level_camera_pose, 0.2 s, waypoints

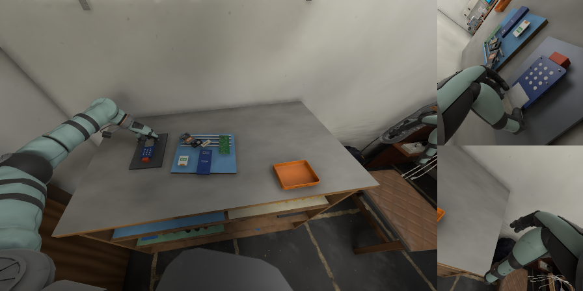R 482 292 248, 0 100 0, 15 0 99, 81, tips 13 -10 103, 18 89 104, 3 90 105. L -321 486 448, 0 100 0, -100 0 -9, 24, tips 13 -14 91, 14 -63 91, 5 -37 60. Base. Head 8 41. Camera 510, -1 75 66, 100 2 0
R621573312500600500515500599081t500500500i500500500m500500500 L420621362500600500400500491024t500500500i500500500m500500500 B500500500 E500500

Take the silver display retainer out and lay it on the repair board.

L420616362500600500400500491009t501496499i501504499m500500498
